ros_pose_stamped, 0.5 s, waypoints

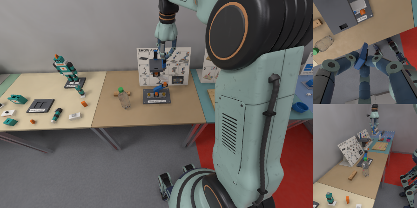R 527 -10 436, 0 0 -100, -93 -37 0, 7, tips 0 -19 151, 6 4 146, -7 4 146. Base. Camera 43 187 780, 55 -18 -82, -30 -95 0
pose: {position: {x: 0.5273, y: -0.0103, z: 0.4363}, orientation: {x: 0.827, y: -0.562, z: 0.001, w: 0.001}}
gripper: {position: 0.0068}
thumb: {thumb_x: 0.0000, thumb_y: -0.0193, thumb_z: 0.1514}
index: {index_x: 0.0062, index_y: 0.0037, index_z: 0.1464}
middle: {middle_x: -0.0068, middle_y: 0.0035, middle_z: 0.1462}
base: {forward: 0.0000, left: 0.0000, turn_left: 0.000}

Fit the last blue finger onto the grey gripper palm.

pose: {position: {x: 0.5271, y: -0.0098, z: 0.4365}, orientation: {x: 0.827, y: -0.562, z: 0.001, w: 0.001}}
gripper: {position: 0.0000}
thumb: {thumb_x: 0.0000, thumb_y: 0.0029, thumb_z: 0.1417}
index: {index_x: -0.0026, index_y: -0.0118, index_z: 0.1373}
middle: {middle_x: 0.0021, middle_y: -0.0117, middle_z: 0.1364}
base: {forward: -0.0036, left: -0.0308, turn_left: 0.050}
